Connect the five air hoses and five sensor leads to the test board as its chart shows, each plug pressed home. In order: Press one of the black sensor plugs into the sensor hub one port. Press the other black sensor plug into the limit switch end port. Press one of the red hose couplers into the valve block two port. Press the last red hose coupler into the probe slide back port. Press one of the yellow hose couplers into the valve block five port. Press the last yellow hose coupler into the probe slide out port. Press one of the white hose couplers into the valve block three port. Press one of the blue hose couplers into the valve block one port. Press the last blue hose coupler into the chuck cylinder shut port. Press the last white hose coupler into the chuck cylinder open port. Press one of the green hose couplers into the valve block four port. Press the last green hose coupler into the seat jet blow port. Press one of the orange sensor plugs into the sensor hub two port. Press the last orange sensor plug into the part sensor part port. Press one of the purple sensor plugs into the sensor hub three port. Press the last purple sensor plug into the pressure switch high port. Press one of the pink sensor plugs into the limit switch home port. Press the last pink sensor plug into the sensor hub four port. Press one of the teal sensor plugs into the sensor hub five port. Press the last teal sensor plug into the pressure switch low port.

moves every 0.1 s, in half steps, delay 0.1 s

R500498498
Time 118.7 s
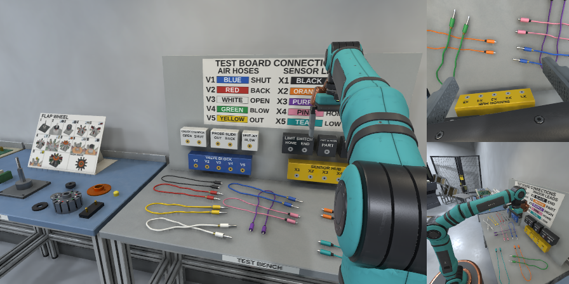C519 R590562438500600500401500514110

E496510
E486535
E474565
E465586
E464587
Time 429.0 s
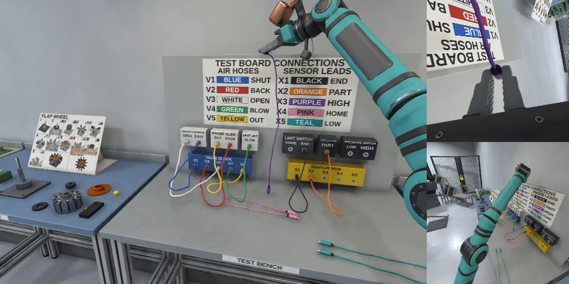C519 R543498488432541561433500426013

hold
hold
hold
hold
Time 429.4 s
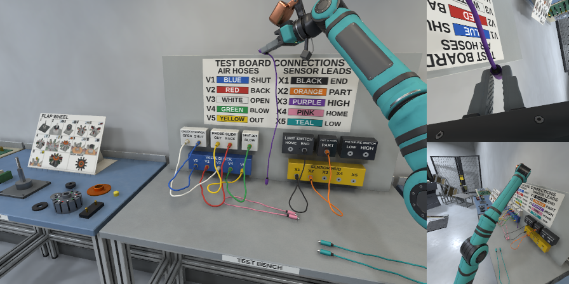C519 R543498488432541561433500426013

hold
hold
hold
hold
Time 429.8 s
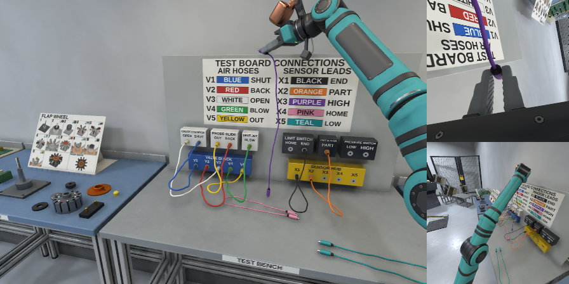C519 R543498488432541561433500426013

hold
hold
hold
hold
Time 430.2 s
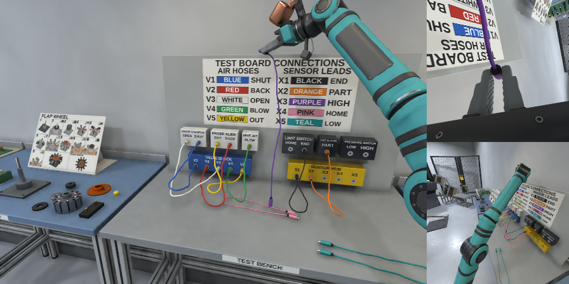C519 R543498488432541561433500426013

hold
hold
hold
hold
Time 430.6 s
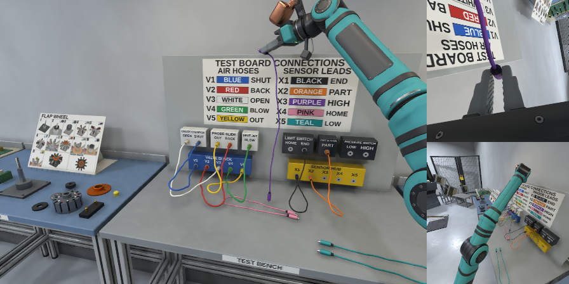C519 R543498488432541561433500426013

hold
hold
hold
hold
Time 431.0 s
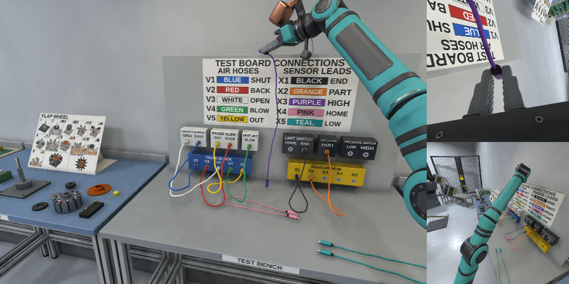C519 R543498488432541561433500426013

hold
hold
hold
hold
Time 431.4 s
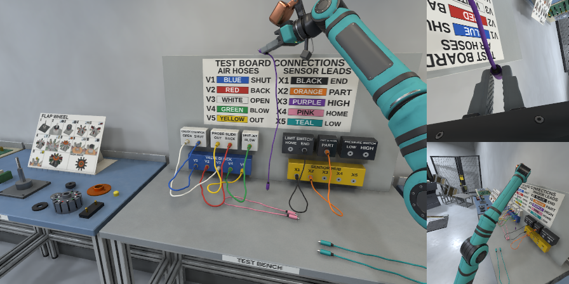C519 R543498488432541561433500426013

hold
hold
hold
hold
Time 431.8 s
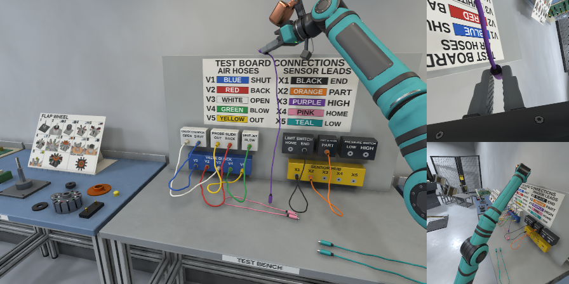C519 R543498488432541561433500426013

hold
hold
hold
hold
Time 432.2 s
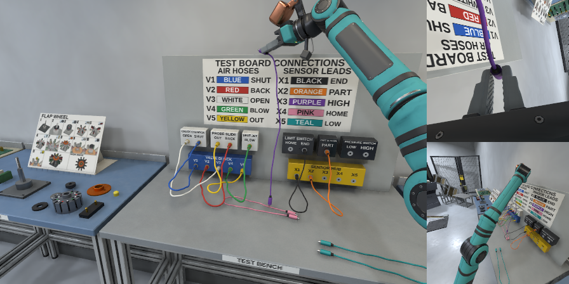C519 R543498488432541561433500426013

hold
hold
hold
hold
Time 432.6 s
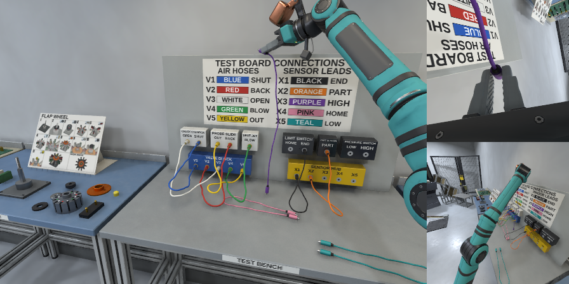C519 R543498488432541561433500426013

hold
hold
hold
hold
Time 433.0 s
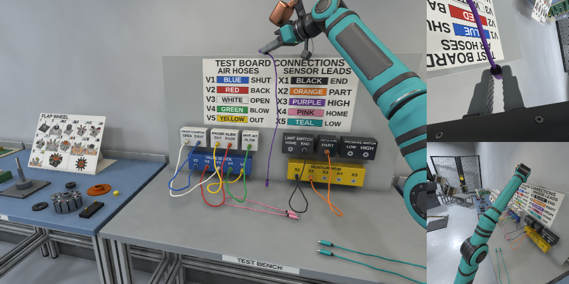C519 R543498488432541561433500426013

hold
hold
hold
hold
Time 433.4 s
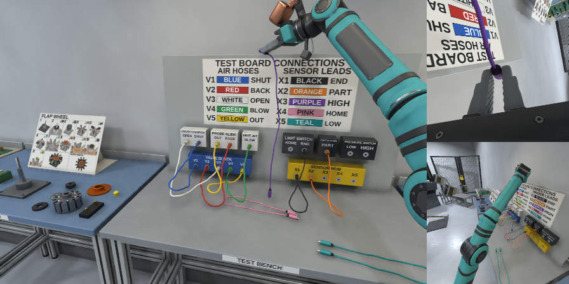C519 R543498488432541561433500426013

hold
hold
hold
hold
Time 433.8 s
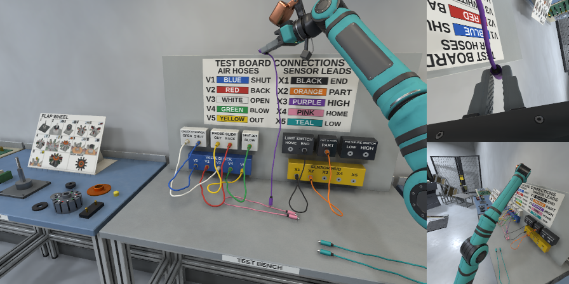C519 R543498488432541561433500426013

hold
hold
hold
hold
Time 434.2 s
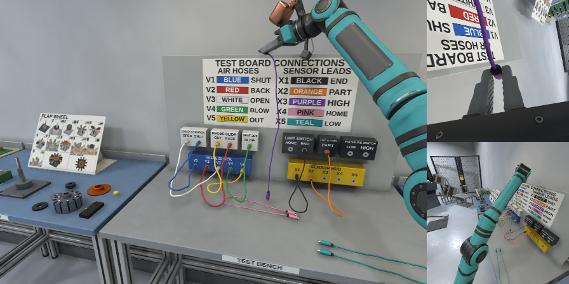C519 R543498488432541561433500426013

hold
hold
hold
R505494491500502500500
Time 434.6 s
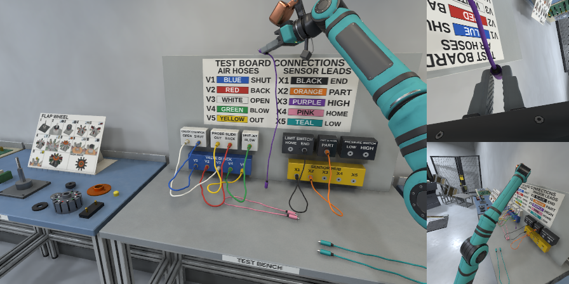C519 R543498488432541561433500426013

R509490485500506500500
R511482476500510500500
R513476471502512499500
R517476464500516500500
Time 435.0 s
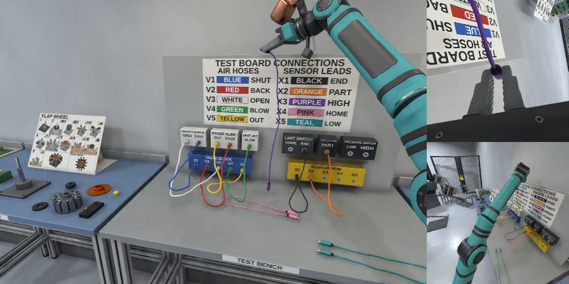C519 R545496485435541565429500429013

R522472456500520500500
R530466447500524500500
R537462441501526499500
R547460437501528499500
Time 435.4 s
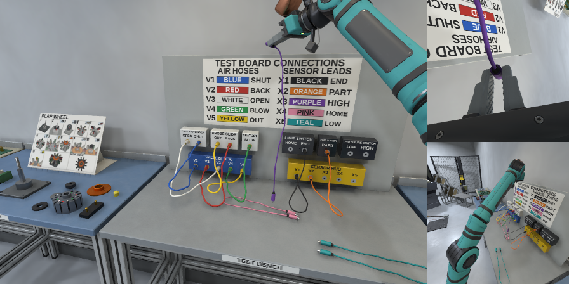C519 R549491477444541573421500439013

R560462433500532500500
R573464433500534500500
R582468436500534500500
R588474447500532500500
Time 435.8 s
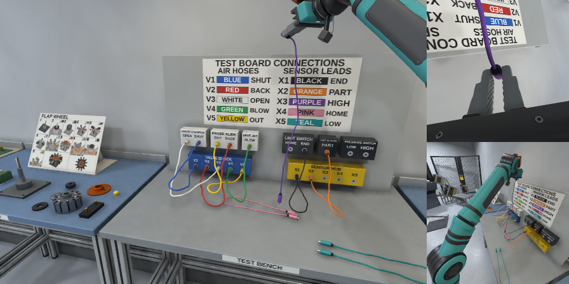C519 R559486467458540581411500453013

R590478454500528500500
R591482461500526500500
R592486462499524497500
R595490463499522497500
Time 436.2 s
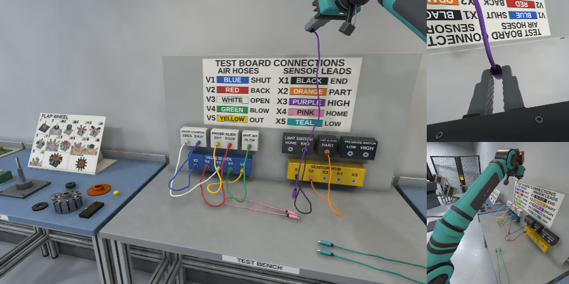C519 R574482460472540587405500469013

R597494463501520498500
R598496465500518500500
R599496467500514500500
R600502475498506499500
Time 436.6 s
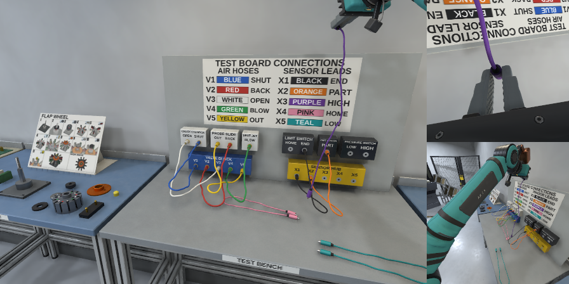C519 R591482453483540590402501481013

R599508481
R594524483496496499500
R589538480494494499500
R583550479495490497500
